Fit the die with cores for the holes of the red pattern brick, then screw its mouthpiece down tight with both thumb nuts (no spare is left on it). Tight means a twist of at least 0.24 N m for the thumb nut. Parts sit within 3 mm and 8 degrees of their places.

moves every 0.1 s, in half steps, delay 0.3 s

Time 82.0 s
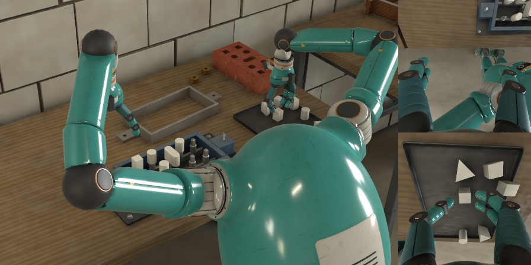C535 R569788698500600500574500567040t500471645i512528647m488528647e637718669 L453717551500600500584500555126t500575645i512426647m488426647e453696487

R500510500
hold
hold
hold
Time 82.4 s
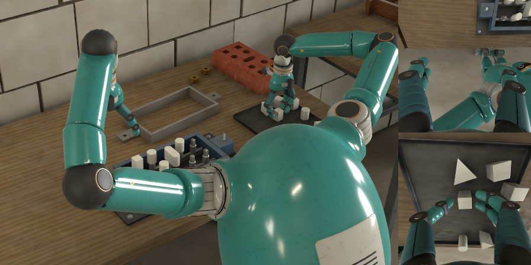C535 R569792698500600500575500567040t500471645i512528647m488528647e637719670 L453717551500600500584500555126t500575645i512426647m488426647e453696487

Rt500505500i500494500m500495500
hold
Ri500494500m500495500
Rt500504500i500494500m500495500
Rt500504500i500494500m500495500
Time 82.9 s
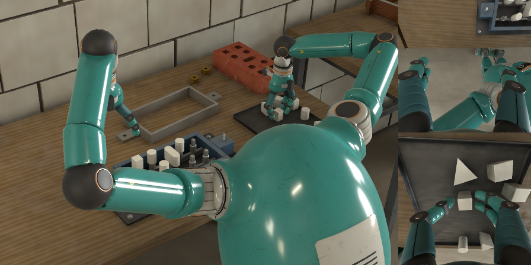C535 R569792698500600500575500567035t500474645i512526647m488526647e637719670 L453717551500600500584500555126t500575645i512426647m488426647e453696487

Rt500504500i500494500m500495500
Rt500504500i500494499m500495500
Rt500499500i500499499m500495500
Rt500504499i500496499m500497499
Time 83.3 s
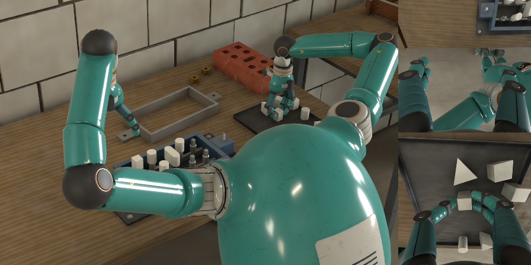C535 R569792698500600500575500567023t500479645i512519647m488520647e637719670 L453717551500600500584500555126t500575645i512426647m488426647e453696487

Rt500513495i500490496m500492496
Rt500521491i500484494m500487494
Rt500521491i500483494m500485494
R498500499i500483493
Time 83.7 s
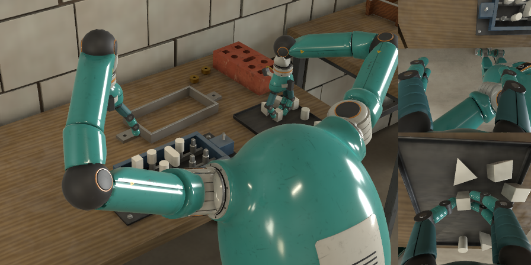C535 R569792698500600500575500567020t500480645i512516647m488517647e637719670 L453717551500600500584500555126t500575645i512426647m488426647e453696487

R498496499
R500488500
R502472501
R500456500
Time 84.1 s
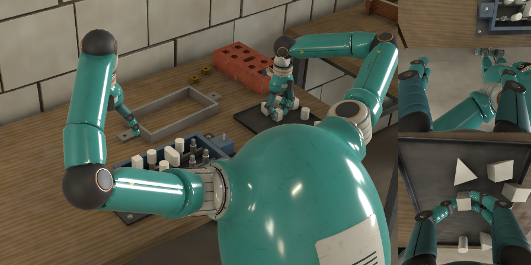C535 R569792698500600500575500567018t500481645i512516647m488517646e637719670 L453717551500600500584500555126t500575645i512426647m488426647e453696487

R498438499
R494424495500498500500
R481418485500490500500
R465426470498478499500e476474504
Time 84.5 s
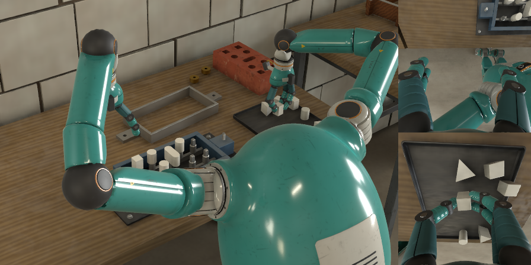C535 R569785698500600500574500567018t500481645i512516647m488517646e637717669 L453717552500600500584500555126t500575645i512426647m488426647e453696487

R449444454498472499500
R440464444500470500500
R438482437500470500500
R436490436500470500500
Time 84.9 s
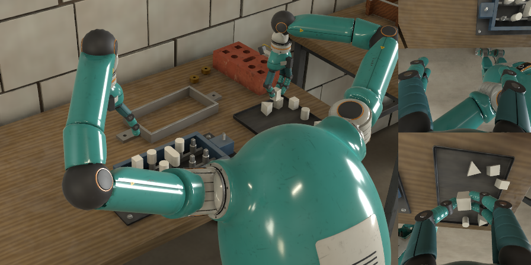C535 R564769694500600500567500574018t500481645i512516647m488517646e636713669 L453717551500600500584500555126t500575645i512426647m488426647e453696487

R434496435500470500500
R432498435500470500500e439488515
R433498436499470502500
R432498438499470502500
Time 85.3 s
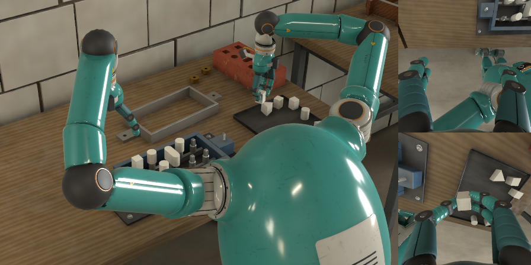C535 R549765678500600500546500589018t500481645i512516647m488517646e623710673 L453717552500600500584500555126t500575645i512426647m488426647e453696487

R434502435498468499500e425494507
R433498433500470500500
R433498433500470500500
R431492432499470502500
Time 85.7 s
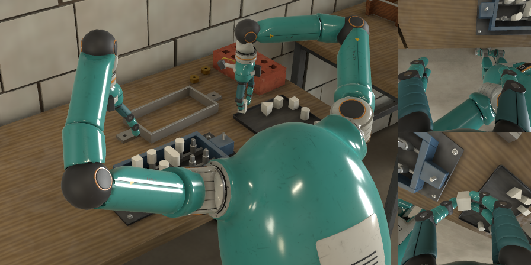C535 R536765666500600500527500596018t500481645i512516647m488517646e612709675 L453717552500600500584500555126t500575645i512426647m488426647e453695486

R433498433499470502500
R433498433499470502500e417492485
R433498436500470500500
R435496437500470500500
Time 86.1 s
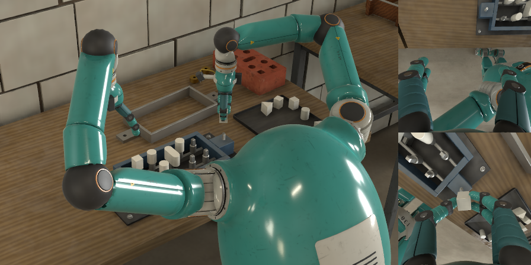C535 R521764652500600500505500600018t500481645i512516647m488517646e594707675 L453717551500600500584500555126t500575645i512426647m488426647e453696487

R435496437499470502500
R433492433499470502500
R433494433500470500500e421494457
R434496435502470501500 Le501500498
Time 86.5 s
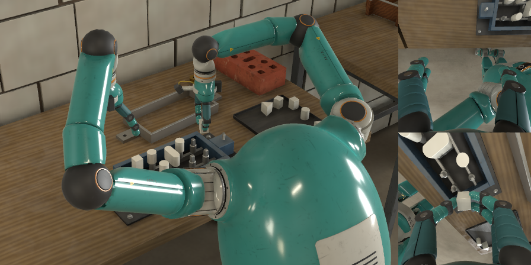C535 R507764638501600500482500598018t500481645i512516646m488517646e576707671 L453717551500600500584500555126t500575645i512426647m488426647e453696487

R433496436500470503500
R433492436500470503500
R436504436498472499500
R433502436500476500500
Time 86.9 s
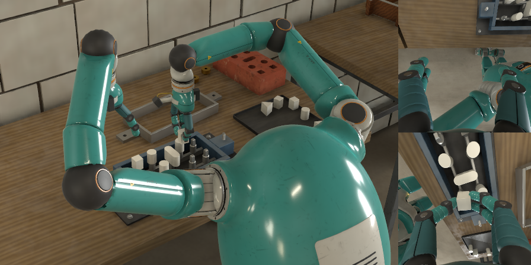C535 R492763624500600500461500592018t500481645i512516646m488517646e559706662 L453717551500600500584500555126t500575645i512426647m488426647e453696487

R438512440500484503500
R446528449
R462536464
R480538484500500500500
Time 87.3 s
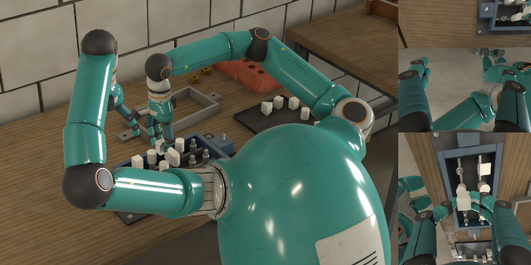C535 R478763610501600500444501583018t500481645i512516646m488517646e544707650 L453717552500600500584500555126t500575645i512426647m488426647e453695487

R491530495
R497518500
hold
hold
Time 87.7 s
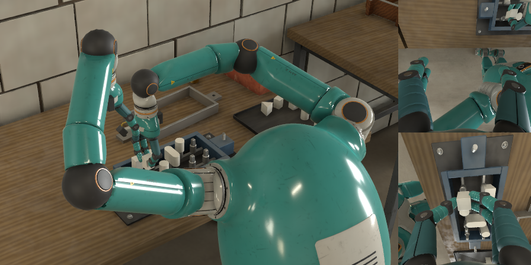C535 R471771603500600500442500582018t500481645i512516646m488517646e536711641 L453717551500600500584500555126t500575645i512426647m488426647e453695486

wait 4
R501500498499500502500
R507502495499502504500
R509504495499502504500
R507508498
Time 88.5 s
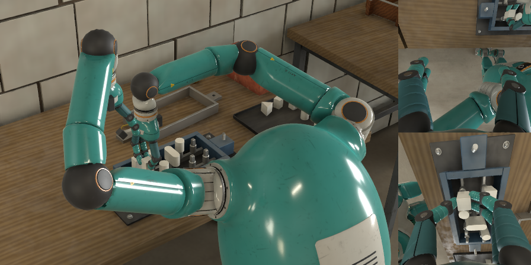C535 R471772603500600500442500582018t500481645i512516646m488517646e535713642 L453717551500600500584500555126t500575645i512426647m488426647e453695486

R502510501
R500512500
R500512500
R500512500
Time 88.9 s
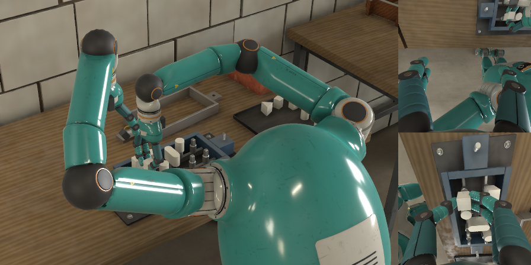C535 R472773603498600499443499582018t500481645i512516646m488517646e537713644 L453717551500600500584500555126t500575645i512426647m488426647e453696486

R500512500
R500512500
R500512500
R501512498
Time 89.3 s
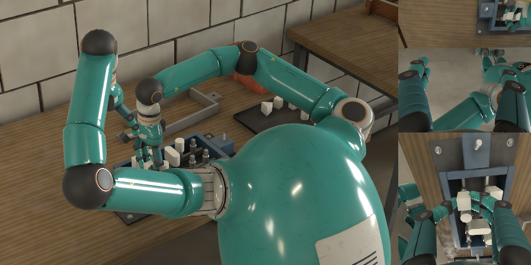C535 R472776603498600499443499582018t500481645i512516646m488517646e536714644 L453717551500600500584500555126t500575645i512426647m488426647e453695486

R501512498
R502510501
R502508501
R500504500
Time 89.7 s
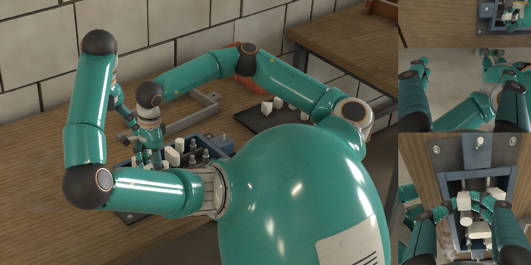C535 R472778603498600499443499582018t500481645i512516646m488517646e536716644 L453717552500600500584500555126t500575645i512426647m488426647e453695486

hold
hold
Rt500513495i500489496m500490497
Rt500503499i500497499m500498499
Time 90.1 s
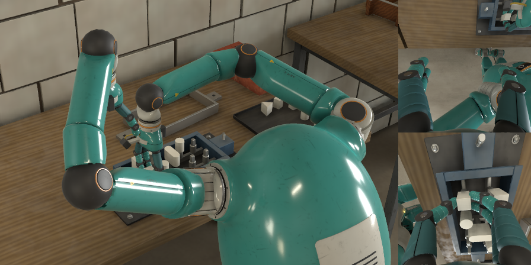C535 R472780603498600499443499582018t500481645i512516646m488517646e536717644 L453717551500600500584500555126t500575645i512426647m488426647e453695486

Rt500499500i500501500m500501500
Rt500498500i500502500m500502500
Rt500497500i500503500m500503500
R500502500t500495500i500507500m500506500
Rt500492500i500510500m500508500
Rt500495500i500508500
Rt500497500m500504500
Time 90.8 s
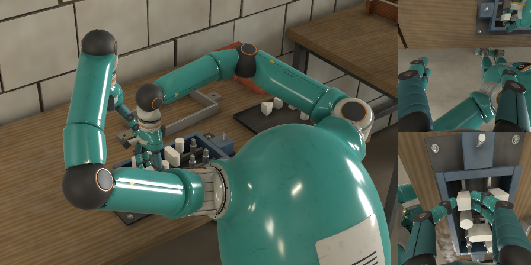C535 R472780603498600499443499582023t500478645i512519647m488519646e536716644 L453717551500600500584500555126t500575645i512426647m488426647e453695486

hold
R500498500
R500490500500500497500i500502500
R500478500501500496500
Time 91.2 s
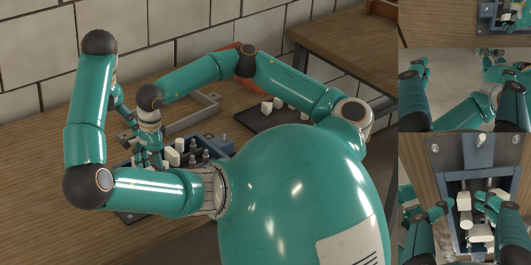C535 R472780603498600499443499582038t500472645i512527647m488527646e536717644 L453717551500600500584500555126t500575645i512426647m488426647e453695486

R500462503
R508450509
R532448528i500499500
R552456544500502500500
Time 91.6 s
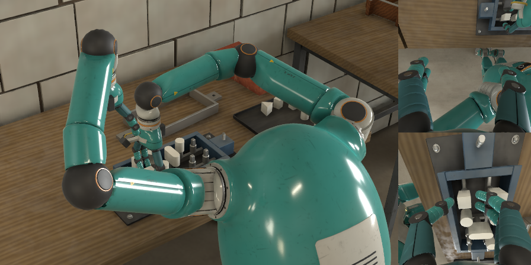C535 R472778603499600499443500582039t500471645i512528647m488528646e536716643 L453717552500600500584500555126t500575645i512426647m488426647e453695486

R564474554500508500500
R570490553500514497500
R573498556500516497500e567488557
R572502558500514500500
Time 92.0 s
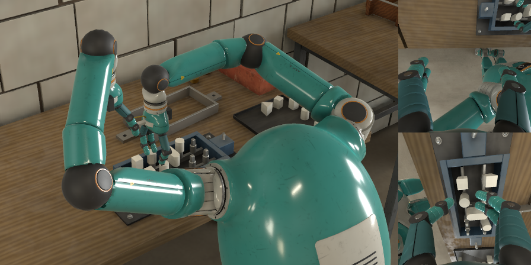C535 R478767608499600500443500583039t500471645i512528647m488528646e542710649 L453717551500600500584500555126t500575645i512426647m488426647e453696486

R571504559500514500500
R569508561500516497500
R568502559500516497500
R569502558498514499500e581498534
